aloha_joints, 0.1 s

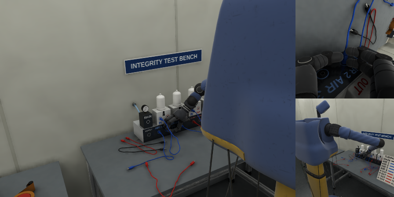R joints 62 50 -97 86 -27 14 37, 797 -203 49, 20 67 -72, 1 73 68, 5, tips 0 -15 159, 15 11 161, -15 14 161. Torso joints 935. Base. Camera -361 719 799, 79 -52 -32, -57 -82 -6
[1.080, 0.867, -1.685, 1.496, -0.473, 0.241, 0.649, 0.03, 0.000, -0.015, 0.159, 0.015, 0.011, 0.161, -0.015, 0.014, 0.161, 0.935, 0.000, 0.000, 0.000]

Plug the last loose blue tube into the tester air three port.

[1.087, 0.859, -1.685, 1.481, -0.493, 0.259, 0.662, 0.00, 0.000, 0.004, 0.146, 0.015, -0.005, 0.151, -0.015, -0.004, 0.150, 0.935, 0.000, 0.000, 0.000]
